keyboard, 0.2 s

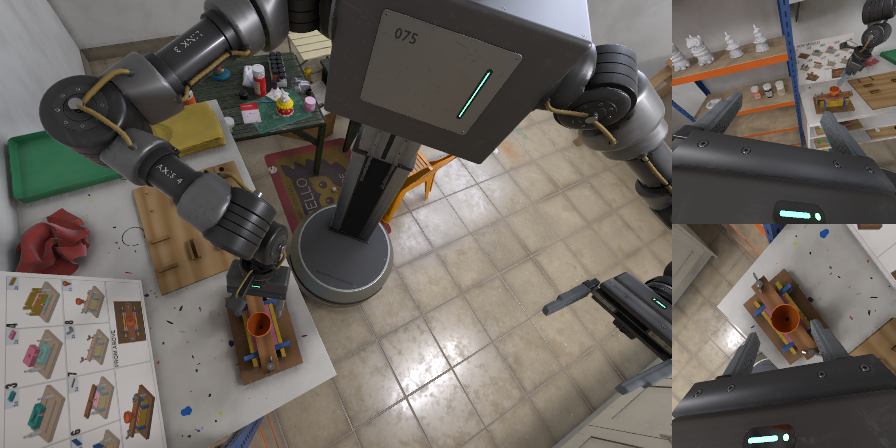R -69 669 117, -4 92 -40, -99 0 10, 72. L 421 410 34, -87 28 -40, -28 39 88, 110. Camera 862, 13 89 43, 99 -14 0

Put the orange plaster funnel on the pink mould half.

R> d2 r9 w23
